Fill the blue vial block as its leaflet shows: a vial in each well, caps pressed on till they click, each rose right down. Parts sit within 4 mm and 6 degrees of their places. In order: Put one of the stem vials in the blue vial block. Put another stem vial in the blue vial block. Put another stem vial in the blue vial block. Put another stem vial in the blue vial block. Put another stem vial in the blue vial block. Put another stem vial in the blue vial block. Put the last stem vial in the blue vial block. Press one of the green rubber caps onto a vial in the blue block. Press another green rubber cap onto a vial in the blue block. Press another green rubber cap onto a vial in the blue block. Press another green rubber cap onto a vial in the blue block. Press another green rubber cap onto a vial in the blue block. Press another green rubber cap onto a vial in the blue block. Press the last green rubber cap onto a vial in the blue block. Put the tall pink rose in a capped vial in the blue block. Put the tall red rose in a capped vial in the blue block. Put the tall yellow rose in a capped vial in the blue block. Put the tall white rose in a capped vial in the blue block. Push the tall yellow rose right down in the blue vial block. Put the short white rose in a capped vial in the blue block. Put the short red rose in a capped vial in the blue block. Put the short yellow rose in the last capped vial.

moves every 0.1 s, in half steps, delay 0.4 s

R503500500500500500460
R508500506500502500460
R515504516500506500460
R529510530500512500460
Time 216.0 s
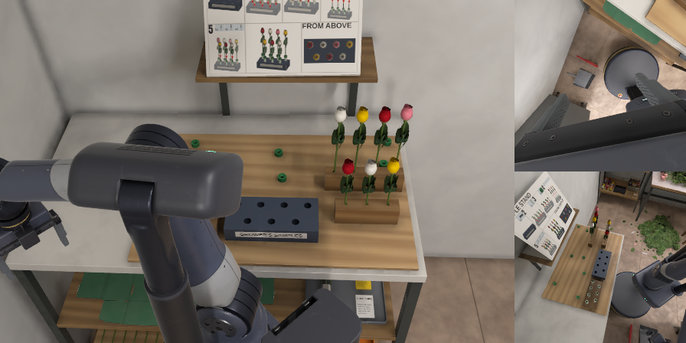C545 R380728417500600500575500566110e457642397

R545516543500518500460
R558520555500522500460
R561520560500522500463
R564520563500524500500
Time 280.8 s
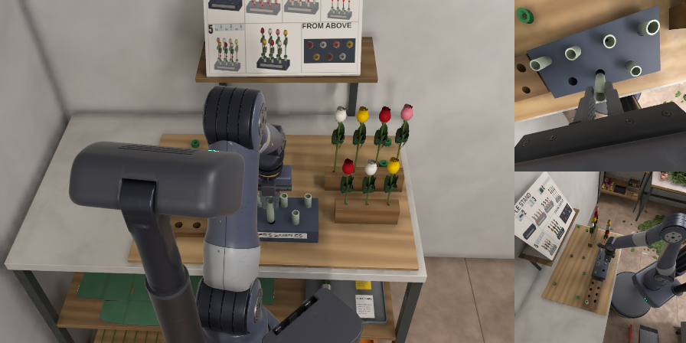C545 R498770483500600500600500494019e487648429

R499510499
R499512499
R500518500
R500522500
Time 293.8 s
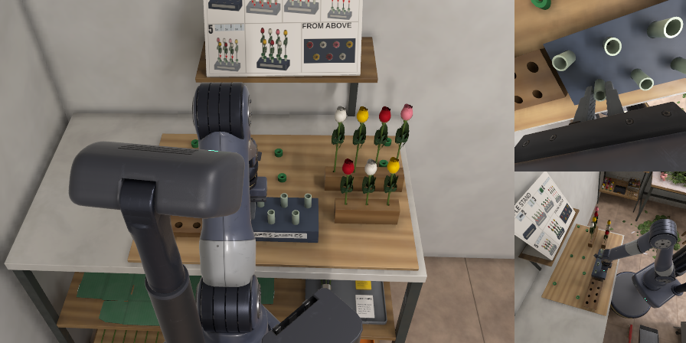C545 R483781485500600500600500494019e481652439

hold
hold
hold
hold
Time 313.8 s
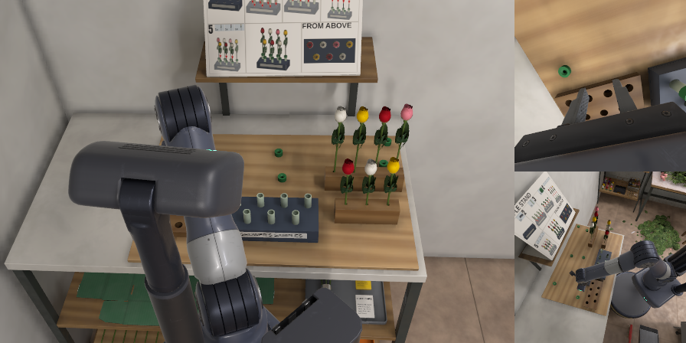C545 R440777516501600500600499494042e459666453

R480540505
R490528501
R497512500
R499502499
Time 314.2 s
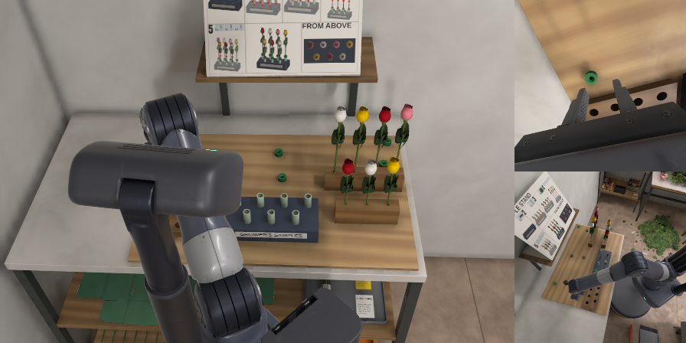C545 R426787522501600500600499494042e450678460

hold
hold
R501504499
R500510500
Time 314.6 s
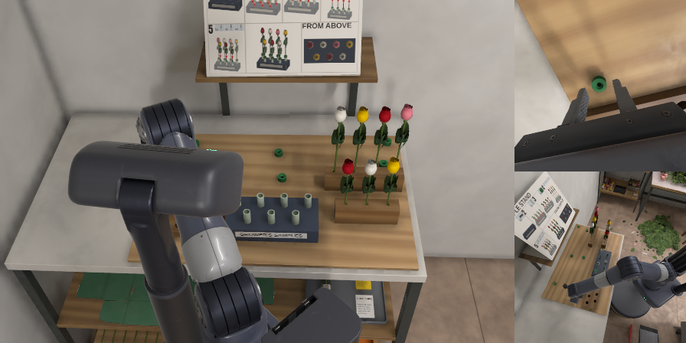C545 R423792523501600500600499494042e449680462

R500518500
R501524499
R501522499
R500512500
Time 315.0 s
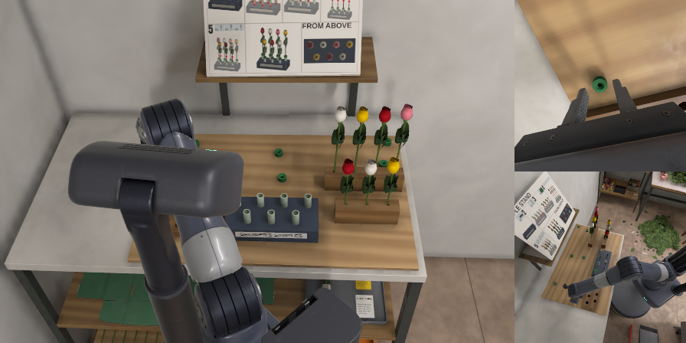C545 R423793522500600500600500494042e449681462

R500506500
hold
hold
hold
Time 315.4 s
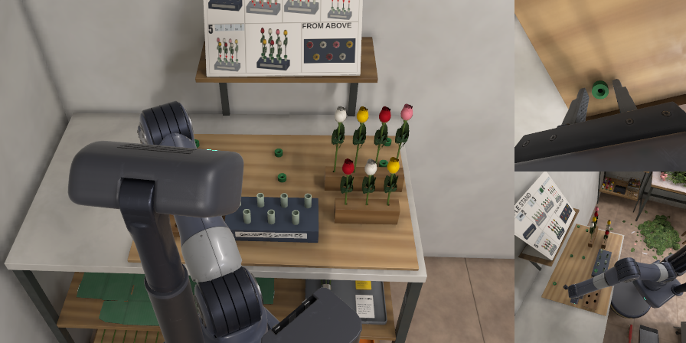C545 R423798523500600500600500494042e448684463

R500498497500500500460
R500498497500500500460
R501498499500500500460
R501498499500500500467
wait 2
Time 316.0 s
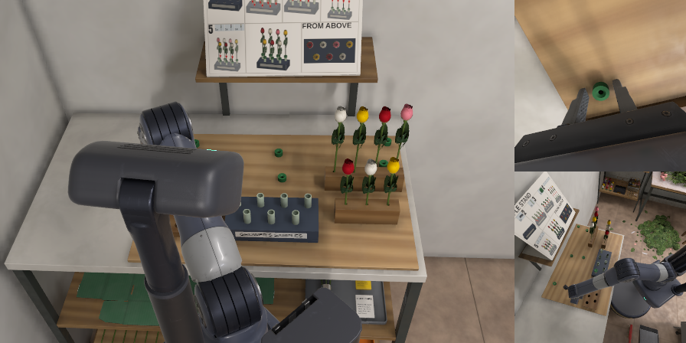C545 R423798523500600500600500494042e448684464

hold
hold
R501488499
R503474497
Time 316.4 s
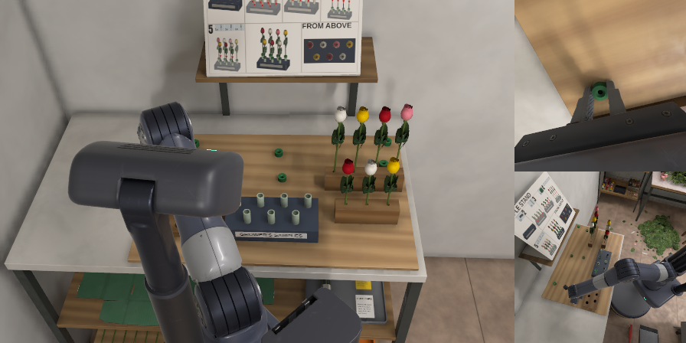C545 R423798523501600500600499494023e448684464

R507454496
R513440493
R526444483
R541456474
R553464466
R556466460
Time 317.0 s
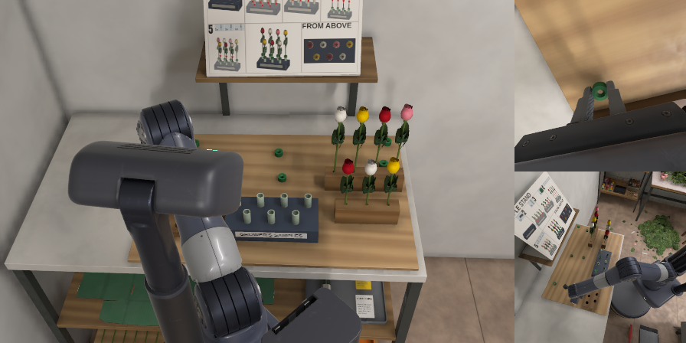C545 R423793522500600500600500494023e449681462

R557470459
R559472457
R560472459
R559472460
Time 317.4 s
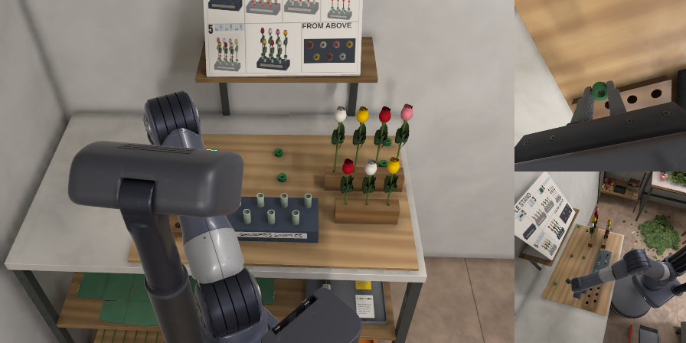C545 R432783518500600500600500494023e454671456

R560472459
R562474457
R560478459
R560482459
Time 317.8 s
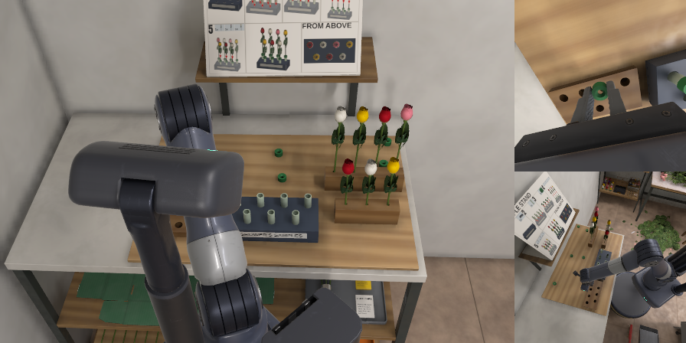C545 R446776508500600501600500494023e464659446

R563488459
R563496459
R564502457
R564506457
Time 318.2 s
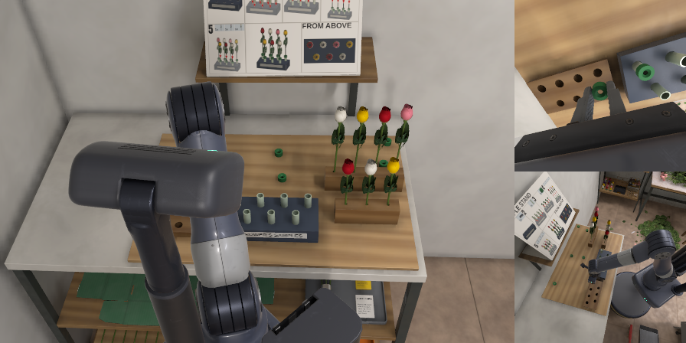C545 R458771500500600500600500494023e469654440

R559510460
R547514468
R529516481
R513518490
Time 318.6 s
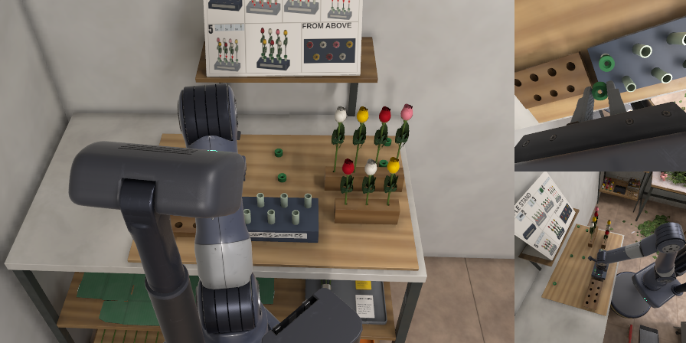C545 R472770491500600500600500494023e476650434

hold
hold
R500500500
hold
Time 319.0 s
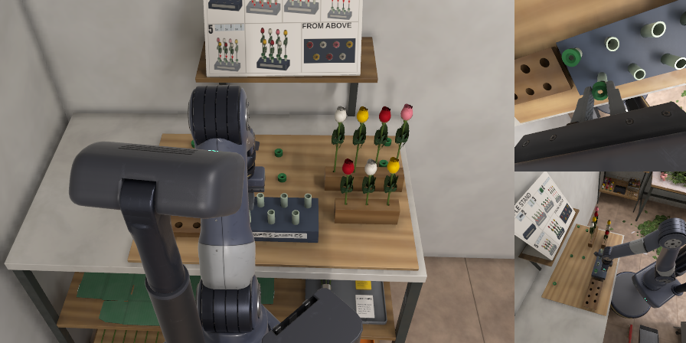C545 R482773485500600500600500494023e480649432

hold
hold
R500500500
hold
hold
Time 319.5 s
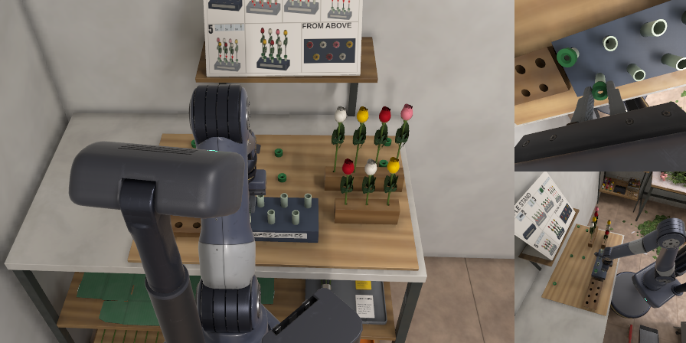C545 R482775485500600500600500494023e480649433

R500504500
R501506501
R501506501
R501506501
R500506500
R500506500
R501508499
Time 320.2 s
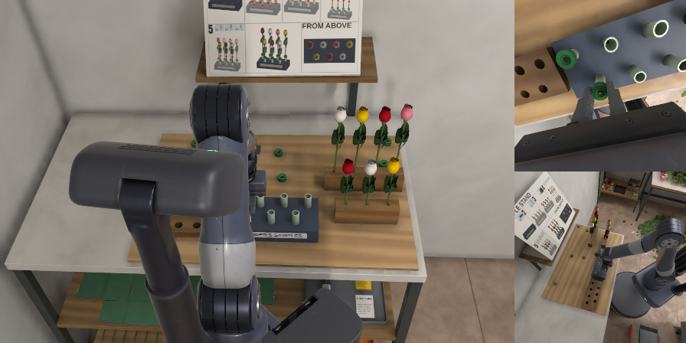C545 R483776485500600500600500494023e480650434

R501508499
hold
hold
hold
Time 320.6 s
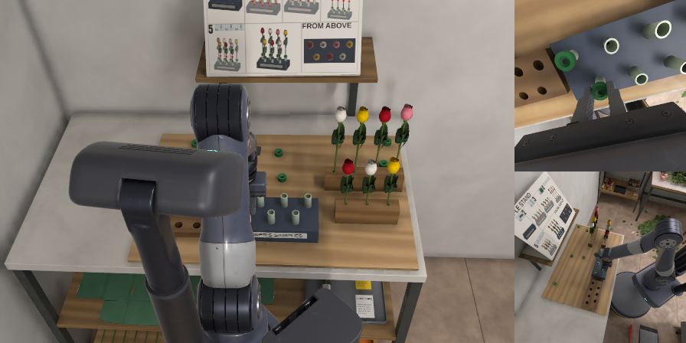C545 R483777485500600500600500494023e480650435

R500504500
R499508499
R499510499
R500512500
R500514500
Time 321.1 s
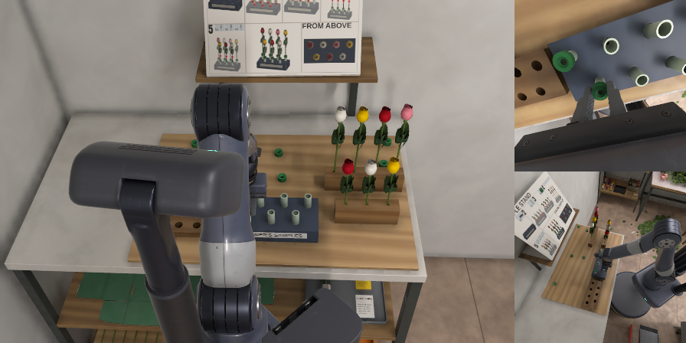C545 R483778485500600500600500494023e480651436

R501516499
hold
hold
R500512497
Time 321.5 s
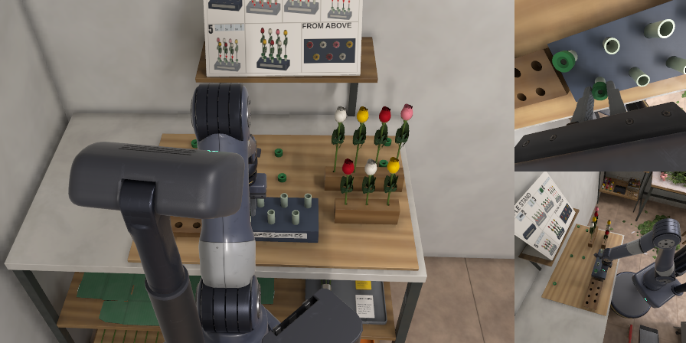C545 R483778485500600500600500494023e480651436

R500506497
R500496497
R501484499
R501480499
R501484499
